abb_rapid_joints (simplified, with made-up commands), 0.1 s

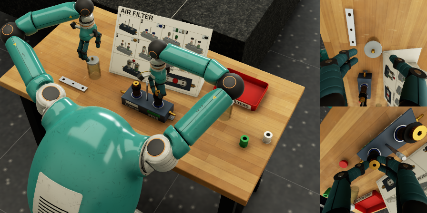R joints 137 56 -77 116 115 -90 36, 394 -45 968, 0 0 -100, 58 81 0, 16, tips 0 -17 144, 12 15 145, -12 17 146. L joints 121 95 -67 114 -67 102 50, 436 307 988, 0 0 -100, 100 0 0, 74, tips 0 46 145, 12 -45 146, -12 -45 146. Torso joints 355. Base. Camera -653 -660 2337, 55 32 -77, 50 -86 0
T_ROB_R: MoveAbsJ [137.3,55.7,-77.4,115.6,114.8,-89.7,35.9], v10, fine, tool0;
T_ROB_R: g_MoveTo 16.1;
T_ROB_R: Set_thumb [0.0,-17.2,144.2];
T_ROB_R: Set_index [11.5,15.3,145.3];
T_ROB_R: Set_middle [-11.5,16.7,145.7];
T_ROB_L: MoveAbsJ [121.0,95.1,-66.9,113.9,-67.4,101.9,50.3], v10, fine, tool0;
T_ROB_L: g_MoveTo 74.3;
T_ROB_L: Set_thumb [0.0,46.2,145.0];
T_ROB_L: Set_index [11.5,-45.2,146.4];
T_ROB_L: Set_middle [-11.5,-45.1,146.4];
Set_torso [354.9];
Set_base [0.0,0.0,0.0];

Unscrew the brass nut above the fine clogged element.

T_ROB_R: MoveAbsJ [136.6,55.6,-76.6,115.4,114.5,-90.3,31.4], v40, fine, tool0;
T_ROB_R: g_MoveTo 20.3;
T_ROB_R: Set_thumb [0.0,-19.2,144.2];
T_ROB_R: Set_index [11.5,18.3,145.3];
T_ROB_R: Set_middle [-11.5,20.7,145.8];
T_ROB_L: g_MoveTo 74.7;
T_ROB_L: Set_thumb [0.0,46.3,145.0];
T_ROB_L: Set_index [11.5,-45.8,146.2];
T_ROB_L: Set_middle [-11.5,-46.0,146.4];
Set_base [-0.1,0.0,0.0];
